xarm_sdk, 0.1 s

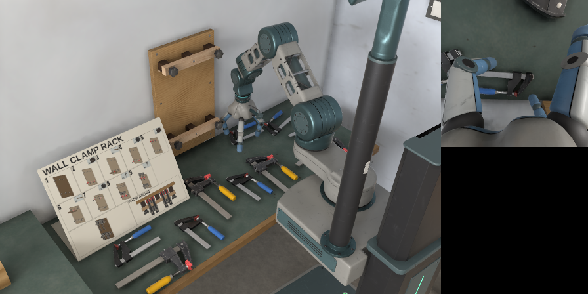R 643 -58 48, 4 -5 -100, 65 76 -1, 100, tips 0 -60 158, 124 0 138, 0 60 158, -124 0 138. Base. Camera -533 855 1119, 65 -45 -61, -57 -82 0
arm.set_servo_cartesian([643.1, -58.1, 47.9, -179.4, 3.9, 139.5])
arm.set_gripper_position(532)
arm.move_thumb(0.0, -59.6, 157.8)
arm.move_index(124.2, 0.0, 137.9)
arm.move_middle(0.0, 59.7, 157.6)
arm.move_ring(-124.3, 0.0, 137.8)
base.move(0.0, 0.0, 0.0)

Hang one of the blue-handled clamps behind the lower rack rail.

arm.set_servo_cartesian([643.7, -57.2, 31.8, -179.4, 3.9, 139.5])
arm.set_gripper_position(531)
arm.move_thumb(0.0, -59.4, 157.8)
arm.move_index(123.6, 0.0, 137.5)
arm.move_middle(0.0, 60.0, 157.6)
arm.move_ring(-123.4, 0.0, 137.7)
base.move(0.3, 0.0, 0.0)
